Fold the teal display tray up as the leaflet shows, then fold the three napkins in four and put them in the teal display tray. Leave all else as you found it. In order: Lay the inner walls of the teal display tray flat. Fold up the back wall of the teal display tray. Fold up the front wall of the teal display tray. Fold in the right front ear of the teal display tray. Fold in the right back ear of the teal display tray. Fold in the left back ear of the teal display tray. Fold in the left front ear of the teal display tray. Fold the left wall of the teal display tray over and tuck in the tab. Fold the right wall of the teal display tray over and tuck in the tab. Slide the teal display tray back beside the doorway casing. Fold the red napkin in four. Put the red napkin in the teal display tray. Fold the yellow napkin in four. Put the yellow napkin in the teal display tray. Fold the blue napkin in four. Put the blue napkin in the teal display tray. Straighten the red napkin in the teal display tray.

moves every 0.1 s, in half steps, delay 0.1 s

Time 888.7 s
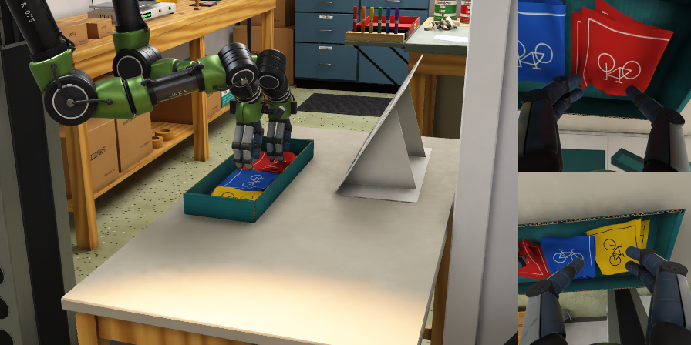C520 R491633643500600500467500406057t500463645i512537646m488537646e402587607 L511647694501600500533500594062t500540645i512461646m488461647e421591702

Ri500501500m500501500 L498534502
Ri500501500 L496528501
L496520501
hold
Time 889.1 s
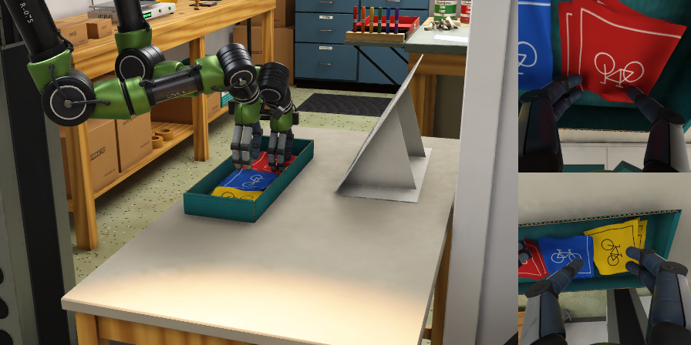C520 R491633642500600500467500406060t500461645i512538646m488538646e401587606 L512653694501600502533498594062t500540645i512461646m488461647e423591701

hold
Lt500501500
Li500500501
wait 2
R498498500 L499504496502500502500t500509500i500491501m500491500
L502504491503498504500t500511500i500489501m500489500
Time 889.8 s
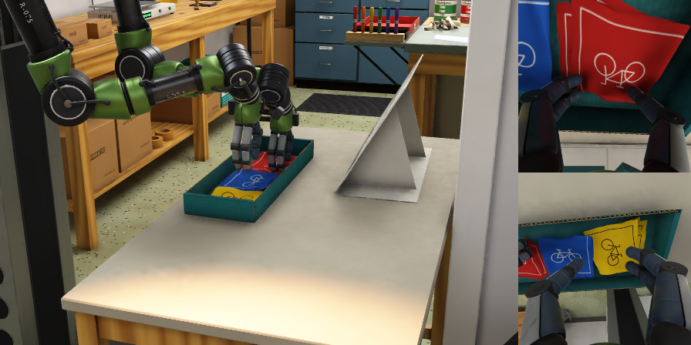C520 R491633642500600500467500406060t500461645i512538646m488538646e401587606 L512653694501600502533498594063t500541645i512461646m488461646e423591701

L504504487t500511500i500488501m500488500
L506504487t500505500i500489500m500491500
L506502491500500498500t500502500i500491500
L507502493499500496500t500501500
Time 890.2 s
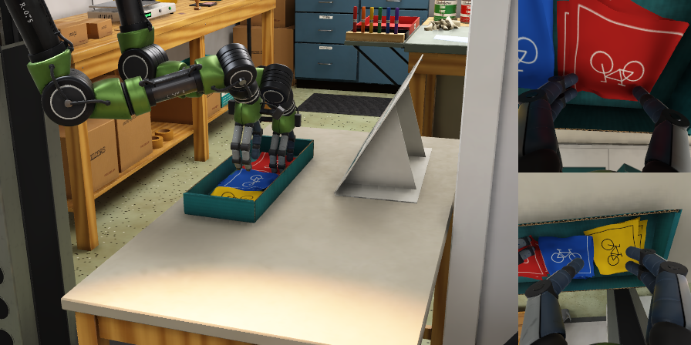C520 R491633642500600500467500406060t500461645i512538646m488538646e401587606 L512653693499600502533498594080t500550646i512454647m488451646e425590700

L505502495i500497500m500498500
Lt500495500i500504500m500505500
L500502498502500498500t500489499i500510499m500511500
Lt500486499i500512499m500513500
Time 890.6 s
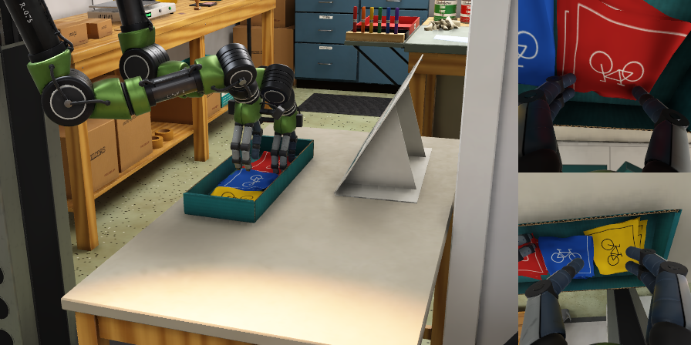C520 R491633642500600500467500406060t500461645i512538646m488538646e401587606 L514653692500600502533499594080t500548646i512452647m488449646e426590700

Li500511500m500511500
Lt500494500i500509500m500510500
Lt500497500i500507500m500508500
Lm500506500
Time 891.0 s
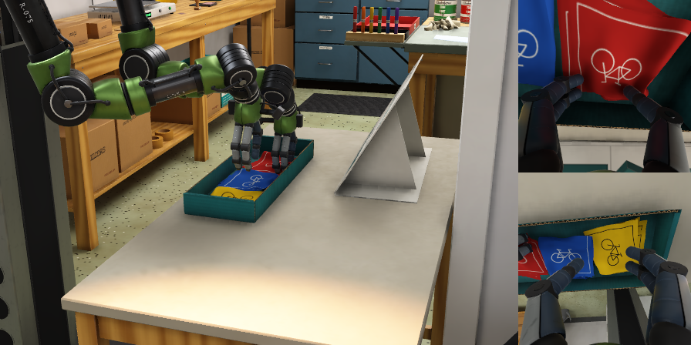C520 R491633642500600500467500406060t500461645i512538646m488538646e401587606 L514653692501600502533498594056t500535645i512463646m488460646e425590700

Lm500504500
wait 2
L498494500
L498482500
L496466501498500500500
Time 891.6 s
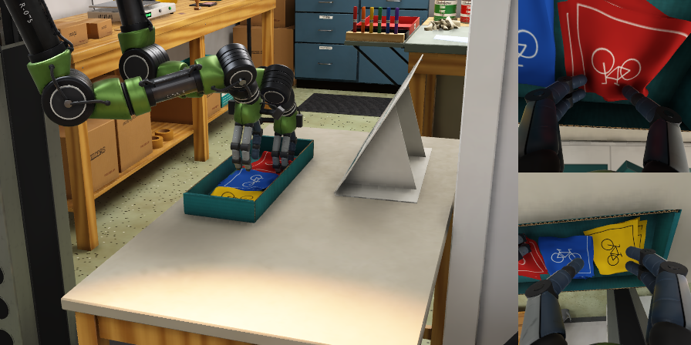C520 R491633642500600500467500406060t500461645i512538646m488538646e401587606 L514653692501600502533498594051t500534645i512467646m488465646e425590700

L494450501493500503500
L492456501493500503500t500506500i500493500m500495500
L494472501t500514500i500485500m500487500
Lm500487500
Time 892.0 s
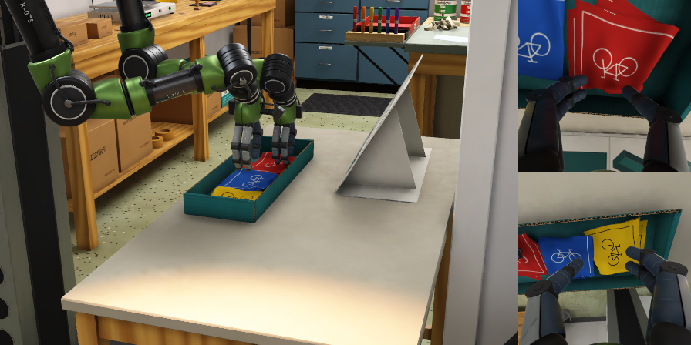C520 R491633642500600500467500406060t500461645i512538646m488538646e401587606 L513646692499600499533501594054t500537645i512465646m488464646e424590701

Lt500509500i500490500
Lm500496500
Li500499500m500499500
R498500500 L487492498494502501500t500509500i500492500m500492500
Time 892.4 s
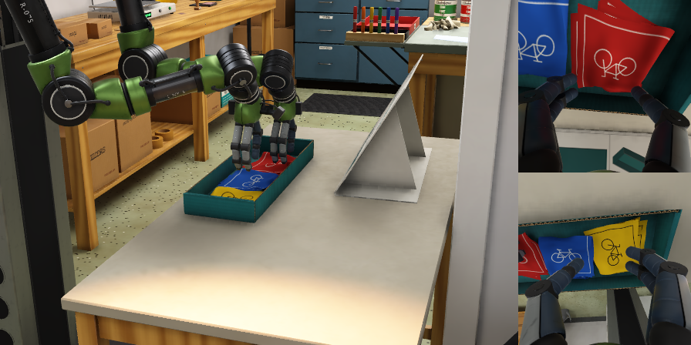C520 R491633642500600500467500406060t500461645i512538646m488538646e401587606 L513646692499600498533502594077t500548645i512453646m488453646e424590701

R498500502498500500500 L471482495486504503500t500511500i500489500m500489500
R499500504 L458472492478504504500
R499500506 L451468491476504504500t500505500
R499500504498500500500 L449466489475506507500
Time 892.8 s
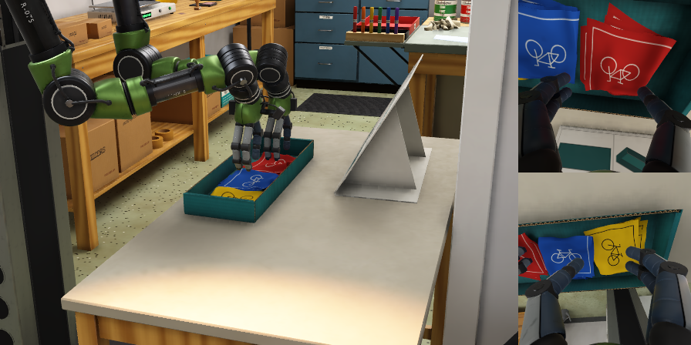C520 R491633643500600499467499406060t500461645i512538646m488538646e402587607 L507642691497599488535512593098t500558645i512443646m488443647e419591703

R501500504 L449468489475506507500
R504504511497500505500 L448474491473506507500
R509508525496498509500 L449482497473504509500
R511512537496496511500 L449488501471504509500
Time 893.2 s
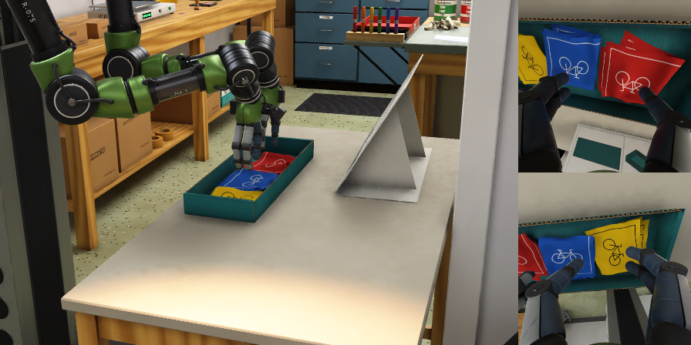C520 R492634644498600498467497406060t500461645i512538646m488538646e403587607 L500638689494597475537525589099t500559645i512443646m488443646e414591704

R510512543496496513500 L450490505472504511500
R512512543494498513500 L450490505470506512500
R512512544494498513500 L448490504472506511500
R514518554494496513500 L454496503476506511500
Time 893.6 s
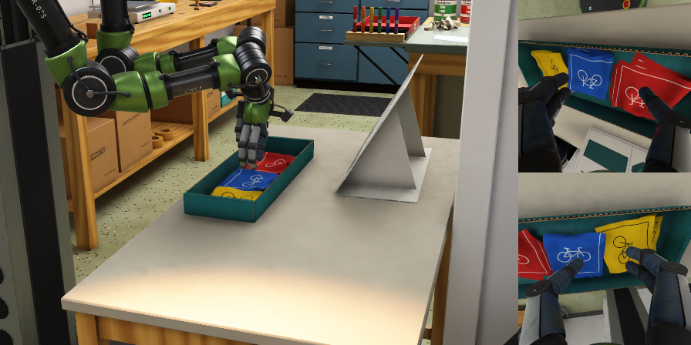C520 R494636651490599494469492405060t500461645i512538646m488538646e410584611 L491636689487590459537543582099t500559645i512443646m488443646e408591705

R517526572494496513500 L461506499479504510500
R520530586492496514500 L469516498483504507500
R521532592492496514500 L473522497487502506500
R518534584496496511500 L477526496491502504500
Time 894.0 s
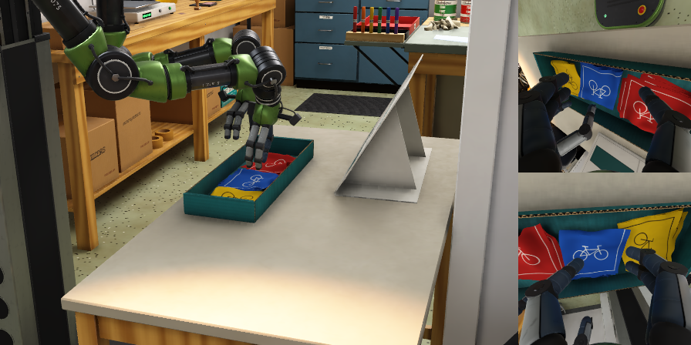C520 R497642666481598489473484405060t500461645i512538646m488538646e424575621 L484638689480583448537555575099t500559645i512443646m488443646e403591704

R514540573499496508500 L483528497
R505532550 L487522496
R501518526
L495502497500500500500
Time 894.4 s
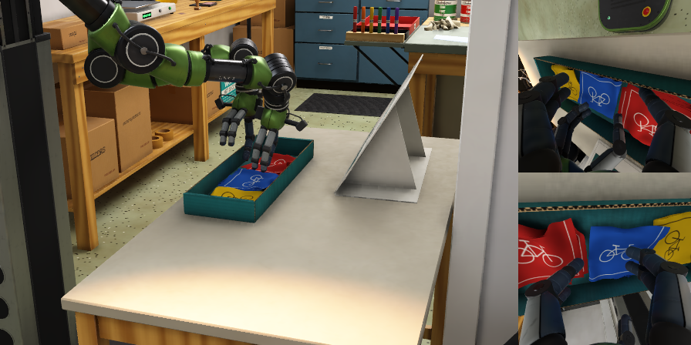C520 R499647676477597488475482405060t500461645i512538646m488538646e432566628 L482642689479582446536557573099t500559645i512443646m488443646e401591704

hold
hold
R497510494 L496510501
R495520493 L494520501
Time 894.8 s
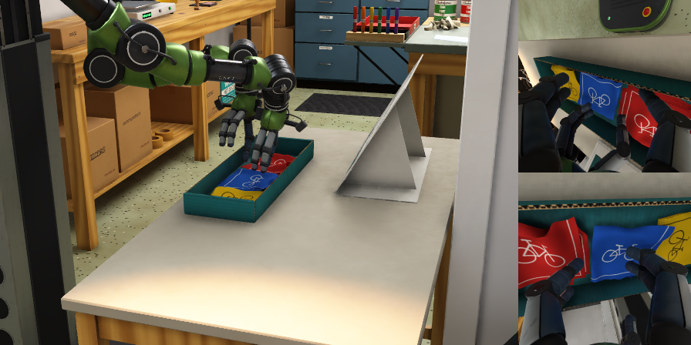C520 R499648676477597488475483405060t500461645i512538646m488538646e433566629 L482642688479582446536557573099t500559645i512443646m488443646e401591704

R495526493 L494524501
R495522495500498500500 L496518499
R497514496 L499510492
L499502484
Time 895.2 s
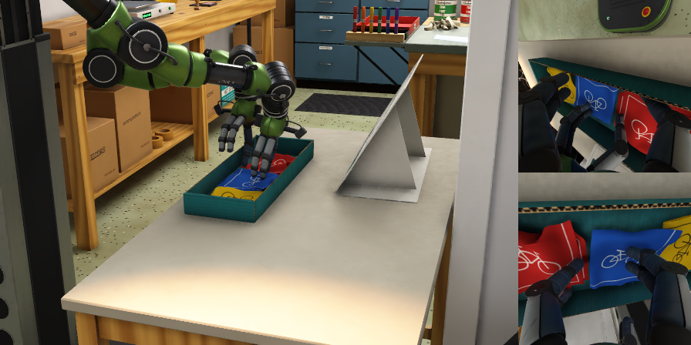C520 R499652675477597488476483405060t500461645i512538646m488538646e434565629 L482645689479582446536558573099t500559645i512443646m488443646e400591704

L498502478
L497500474
L497500474
L497502474
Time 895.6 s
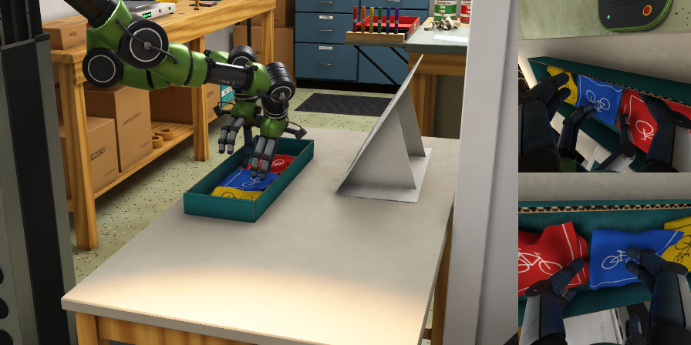C520 R499652675477597489476483404059t500462645i512538646m488538646e435564630 L482646685480582447536557574099t500559645i512443646m488443646e400591705

L498502478
L498502480
Rt500499500 Lt500500501
hold
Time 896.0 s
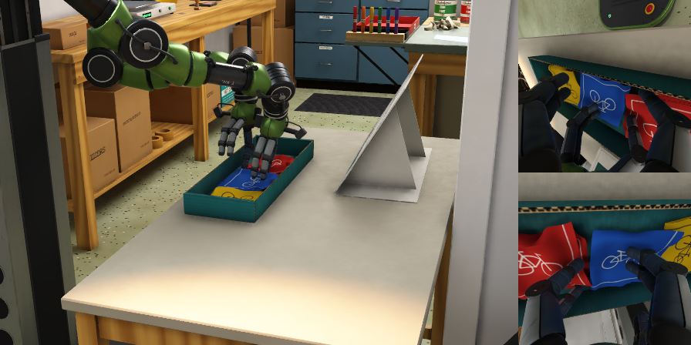C520 R499652675477597489476483404059t500461645i512538646m488538646e435564629 L482646682480582447536557574099t500559645i512443646m488443646e401591705

hold
Rt500498500
Rt500498501
R498498498 Lt500501500
R497488496
R497474493 L497500496
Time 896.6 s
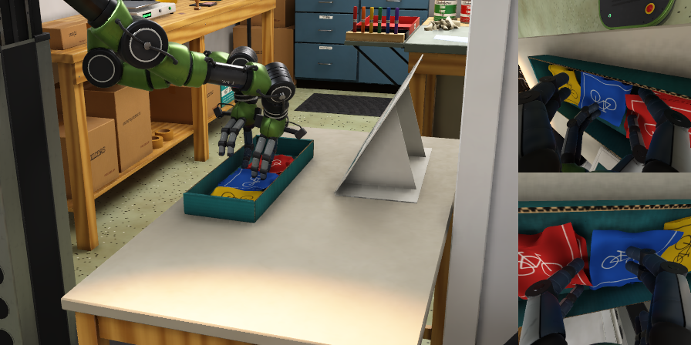C520 R499652675477597489476483404060t500461646i512538646m488538646e435564629 L482646682480582447536556574099t500559646i512443646m488443646e401591706

R494450481502502498500 L495492497
R493434461507504493500t500501499 L494478501
R485426430512506486500 L498454513
R478430406512508479500 L507436525
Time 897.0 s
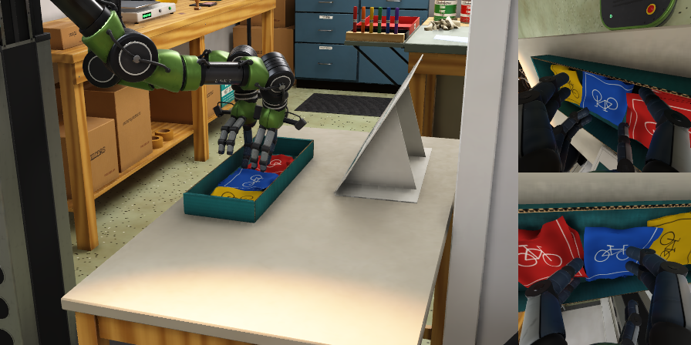C520 R499644671480597491474486404061t500460646i512538646m488538646e429570626 L482644682479582446536557574100t500560646i512443646m488443646e400591705

R476448403512508479500 L519436537t500499499
R478468413509506482500 L531448547
R480480424507506484500 L540458552
R481484432506506487500 L545464555502500500500
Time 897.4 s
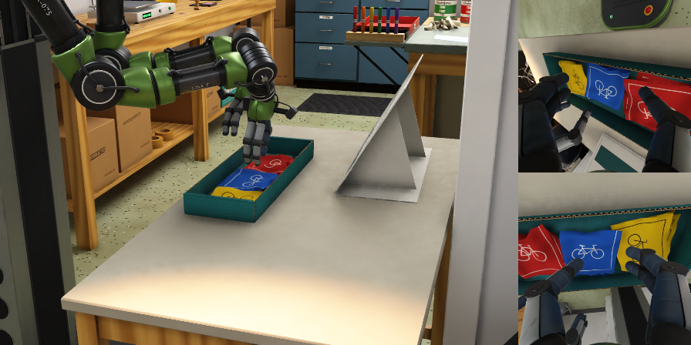C520 R495635654492600499469497405060t500461645i512538646m488538646e412583612 L486633690480582446536558573099t500559645i512443646m488443646e406591704

R481488442504504489500 L547472556511498496500
R481492451501502492500 L547478558522496490500
R482496457499500492500 L547482558532496486500
R482496461497500494500 L547484554534496484500
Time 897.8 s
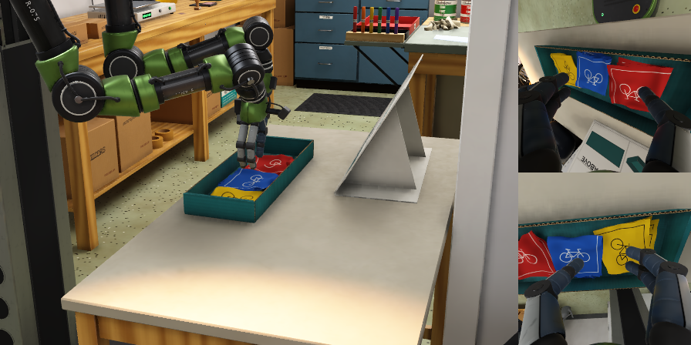C520 R493634646498600501467500406060t500461645i512538646m488538646e406586608 L494629699483586452537551578099t500559645i512443646m488443646e412591705

R489496472 L534488539524496487500
L518494519513498494500
hold
hold
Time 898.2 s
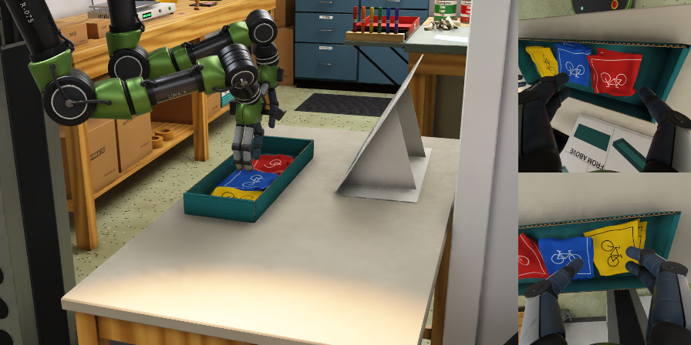C520 R492633642500600500467500406060t500461645i512538646m488538646e402587606 L500628705489592463538538584099t500559645i512443646m488443646e415591705

hold
R490502524498498500500 L502506498501496504500t500494500i500505500m500505500
R484506548496496503500 L507514495500494510500i500506500
R480512567496494503500 L511522494501492514500t500493500i500506500m500506500
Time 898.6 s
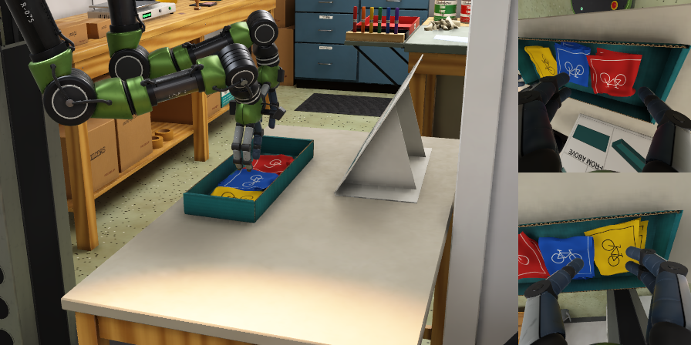C520 R490634645499600499468499405060t500461645i512538646m488538646e402587607 L500629705488592464536538585092t500555645i512446646m488446646e417591705

R481514571497494505500 L513524494501492514500t500493500i500506500m500506500
R483516574497494505500 L511526494500494510500t500493500i500506500m500506500
R483518574494494503500 L507528493498498509500t500494500i500506500m500506500
R484520576494494503500 L503528493498502509500t500494500i500506500m500506500
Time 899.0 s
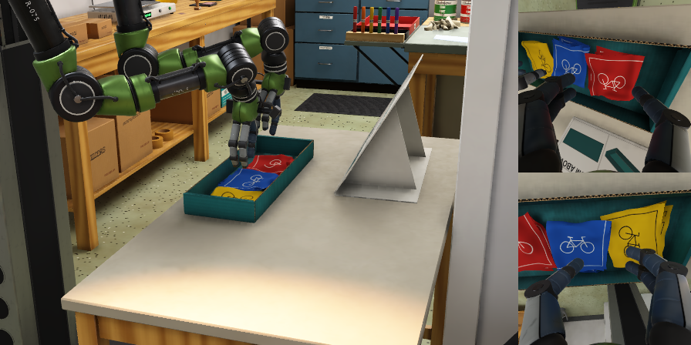C520 R488637658496600496471495404060t500461645i512538646m488538646e404586612 L502634704482591463530541586077t500547645i512453646m488452646e422591705

R484520578496494503500 L502528491499504508500t500494500i500506500m500505500
R486518578496494503500 L502528491499504508500t500494500i500505500m500505500
R485518574496496503500 L504530491499504506500t500494500i500505500m500505500
R488520565496496503500 L503532493t500495500i500505500m500505500
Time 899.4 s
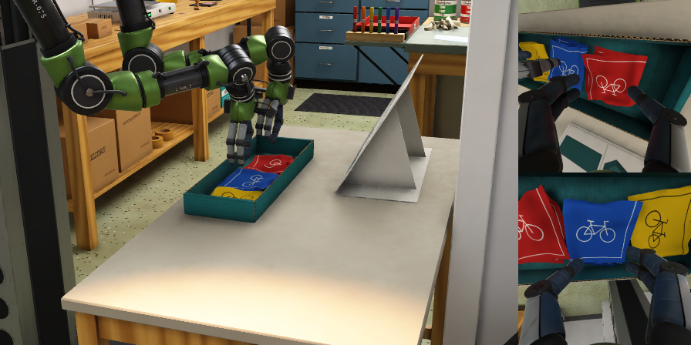C520 R485640671495600493475492404060t500461645i512538646m488538646e407584618 L503639703476590462530544585064t500540645i512459646m488458646e425590705

R490524557 L500534498t500495500i500505500m500505500
R491526552498496500500 L498534498t500495500i500505500m500505500
R493528548 L496534499t500495500i500505500m500505500
R495530538 L498528498t500496500i500505500m500505500
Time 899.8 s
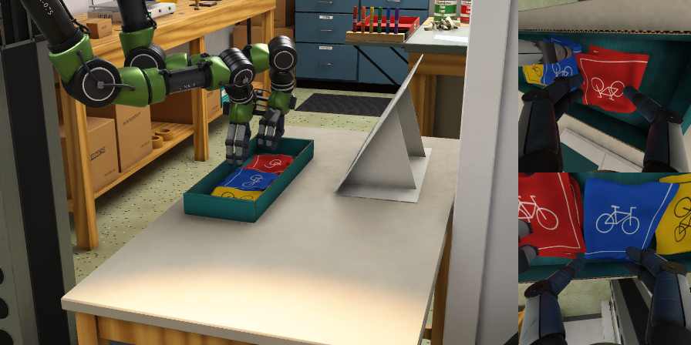C520 R484644680494599491476490403060t500461645i512538646m488538646e409582621 L503644703476589462530544585054t500535645i512464646m488463646e425590705

R496532523 L498522498t500496500i500505500m500505500
R498524511500500500500 L498512498t500496500i500505500m500505500
Lt500496500i500505500m500505500
Lt500496500i500505500m500505500
